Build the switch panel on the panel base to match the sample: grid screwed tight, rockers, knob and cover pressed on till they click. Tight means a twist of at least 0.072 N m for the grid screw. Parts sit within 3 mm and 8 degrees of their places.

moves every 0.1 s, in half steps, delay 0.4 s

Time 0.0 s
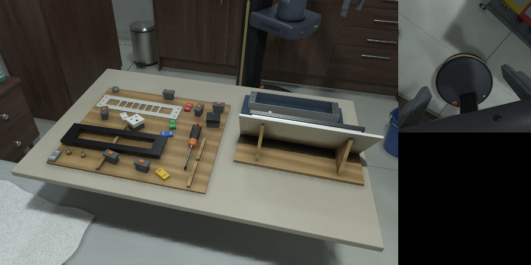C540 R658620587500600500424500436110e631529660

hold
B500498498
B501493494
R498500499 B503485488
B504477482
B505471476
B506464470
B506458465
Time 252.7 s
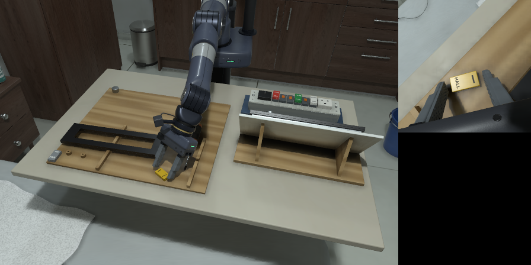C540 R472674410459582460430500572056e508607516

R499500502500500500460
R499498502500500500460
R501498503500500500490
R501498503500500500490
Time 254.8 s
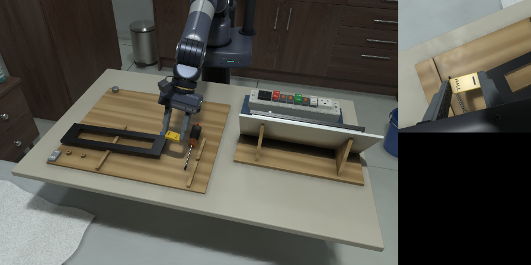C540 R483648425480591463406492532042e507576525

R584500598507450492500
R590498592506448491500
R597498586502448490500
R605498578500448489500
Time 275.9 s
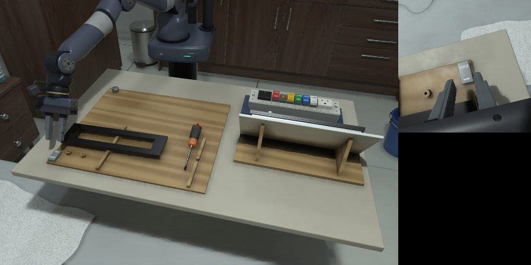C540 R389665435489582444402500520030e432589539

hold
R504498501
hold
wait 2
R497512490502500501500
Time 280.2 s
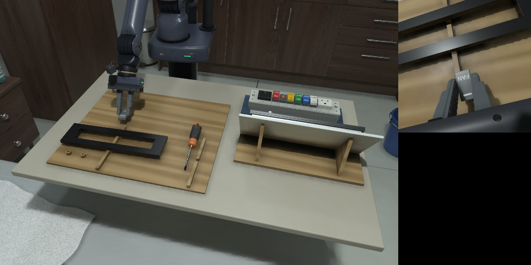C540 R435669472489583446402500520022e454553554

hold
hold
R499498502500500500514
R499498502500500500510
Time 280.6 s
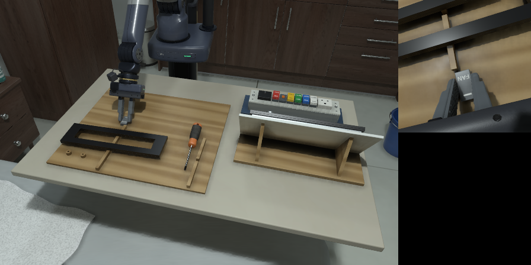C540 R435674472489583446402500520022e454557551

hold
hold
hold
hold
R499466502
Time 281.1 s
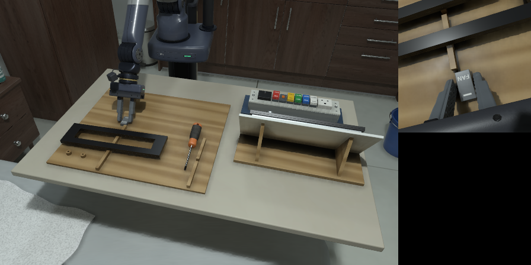C540 R435674472489583446402500520032e454557551

R499438502501498503500
R501436503508486507500
R501454503516472513523
R499472502522458520500
R500490504527446524500
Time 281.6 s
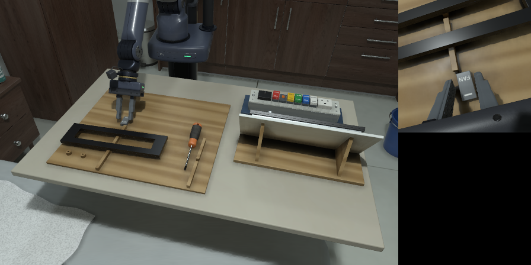C540 R435670472489583446402500519032e454556552

R500502504529440524500
R499504502530438523500
R500502500529438518500
R502504501529438514500
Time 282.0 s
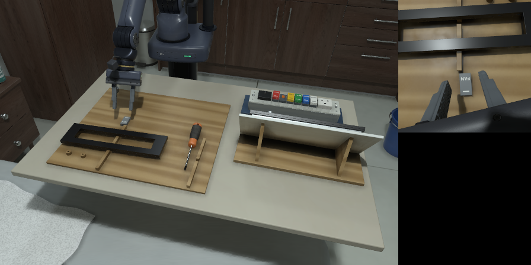C540 R435662472491589455401487494049e455550557

R499504502528434511500
R499504502527434508500
R499502502526434506500
R499502502525436503500
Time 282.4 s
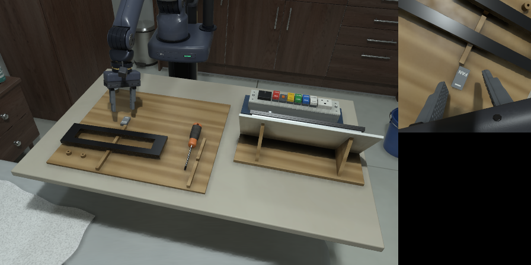C540 R435662472495596472418480447055e455554554

R499504502521444502500
R499504502517456500500
R502502501509474499500
hold
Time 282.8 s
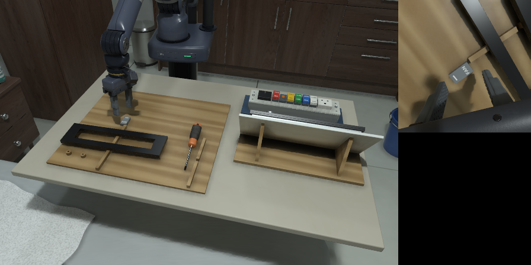C540 R435663472499600492460493409055e453562547

hold
hold
hold
hold
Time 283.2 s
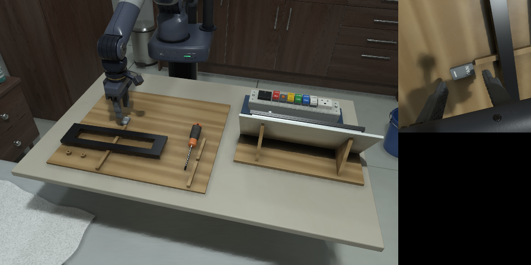C540 R435664472500600500481500402055e453565544

R497500503
hold
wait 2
R502524505
R503548508
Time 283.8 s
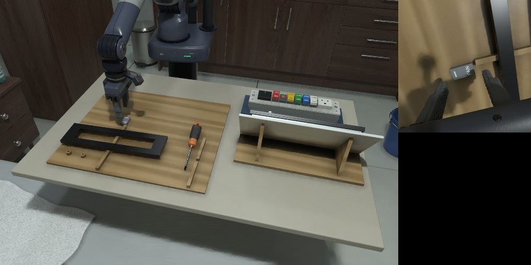C540 R435664472500600500480500402055e453566544

R502552507
R500542504
R499524502
R499502502
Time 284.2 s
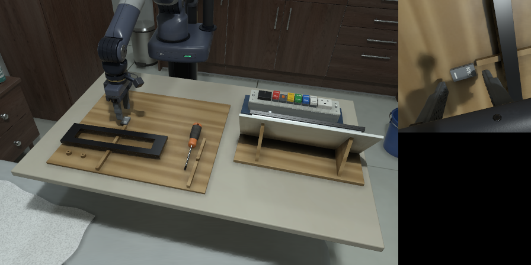C540 R435668473500600500480500402055e453566544

hold
hold
hold
hold
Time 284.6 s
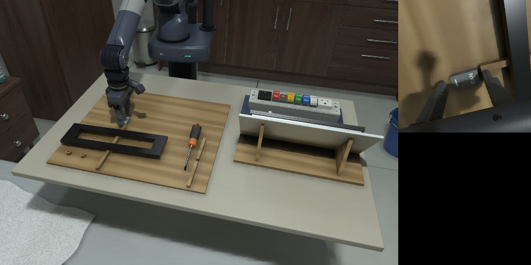C540 R435673473500600500480500402055e452569542

R500498500500500500508
hold
hold
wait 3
R499474502
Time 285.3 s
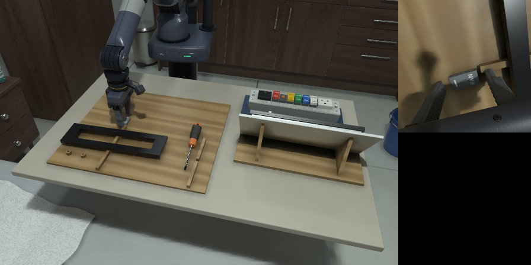C540 R435673473500600500480500402063e452569542

R499452502500500500492
R499452502
R502470501
R502486501
hold
R499498502
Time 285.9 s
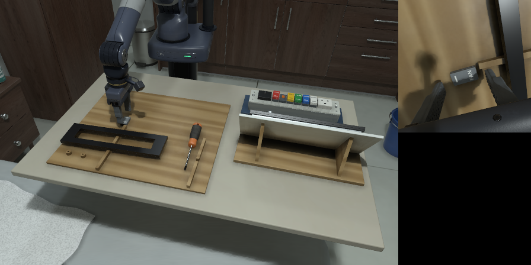C540 R435668473500600500480500402062e453567543

hold
hold
hold
R499524502
R499548502
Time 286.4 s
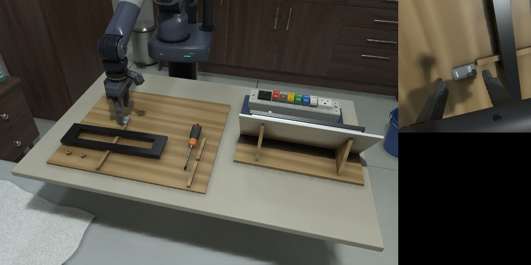C540 R435664473500600500480500402055e453565544

R499554502
R499542502
R500524504
R500518504502500501460
R500516504503500499460
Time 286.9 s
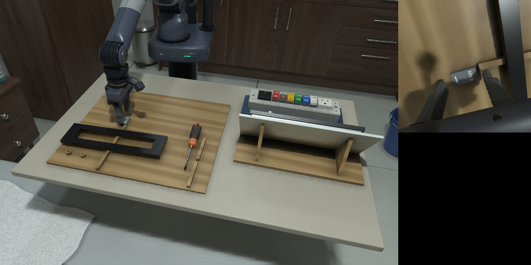C540 R435671473500600500480500402055e453568543

R502516507504500500460
R501516513506500500460
R503516514507500498465
hold
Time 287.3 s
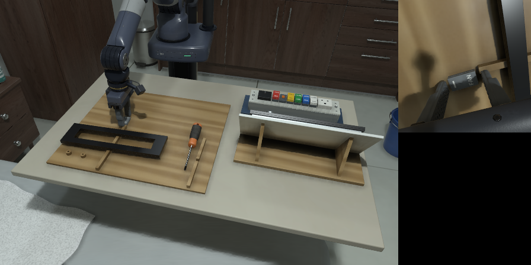C540 R435673472500600498480498402048e452569542

R503516519
hold
R500514504502500501500
hold
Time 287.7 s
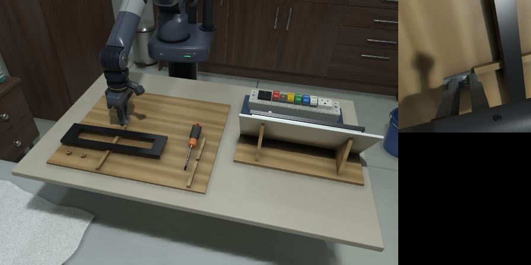C540 R435674471500600497480497402011e452569542

hold
R500514504503500499540
R500514504503500499540
R500514504500500500540
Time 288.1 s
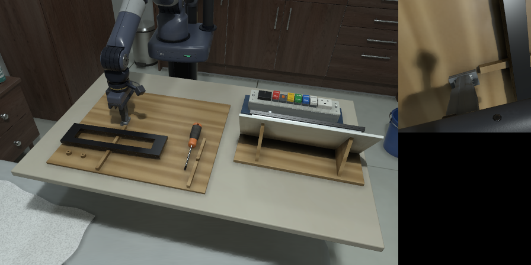C540 R435674473500600499480499402000e452570542

R500514511502500501540
R501514513503500499540
hold
hold
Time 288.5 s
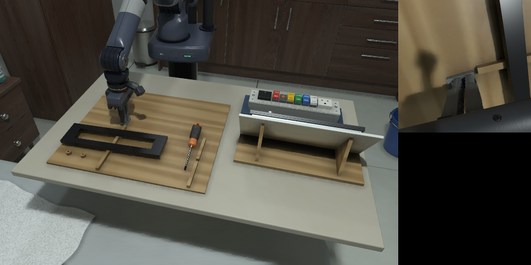C540 R435674472500600499480499402011e452570541

hold
hold
hold
hold
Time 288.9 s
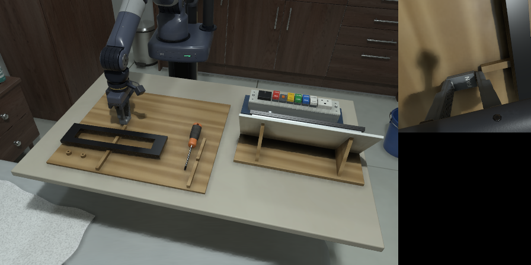C540 R435674474501600502480502402046e452570541

hold
R498476495
R498448495
R500438496
R500454500
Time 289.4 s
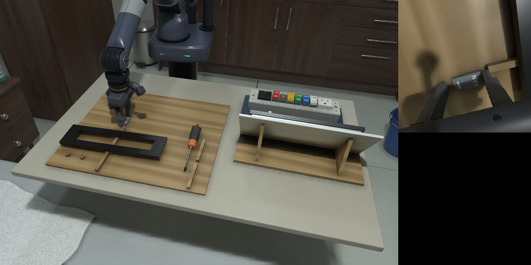C540 R435675474501600500480500402054e452570542

R499478502
R499492502
hold
hold
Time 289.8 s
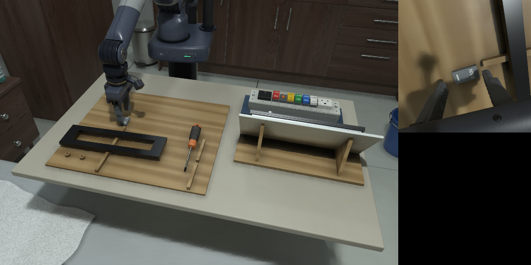C540 R435667473500600500480500402055e453566544

R500524500
R499548497500498500500
R498554499
R499542502
R499524502
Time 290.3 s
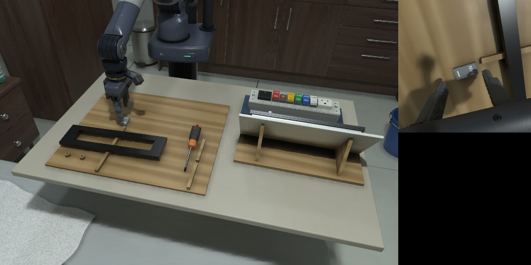C540 R435664473500600500480500402055e453565544

R501518503502500501460
R501516503502500501460
R502516507504500500460
R503516514507500498460
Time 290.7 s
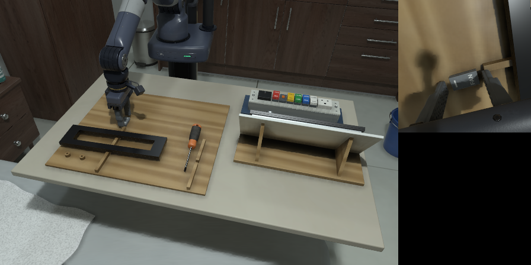C540 R435673472500600500481500402055e452570541

R503516519507500498465
hold
hold
hold
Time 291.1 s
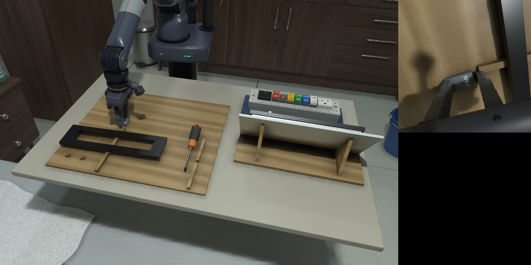C540 R435673470499600497481497402035e452570541

hold
hold
R499514497500500500540
R499514497500500500540
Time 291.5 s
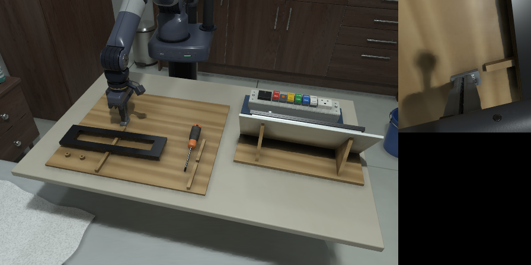C540 R435674473500600500480500402000e452570542

R499514497500500500540
R500514504502500501540
R502514512502500501534
hold
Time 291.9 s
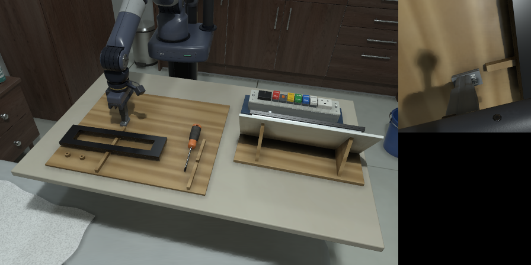C540 R435674473500600500480500402007e452570541

hold
hold
hold
hold
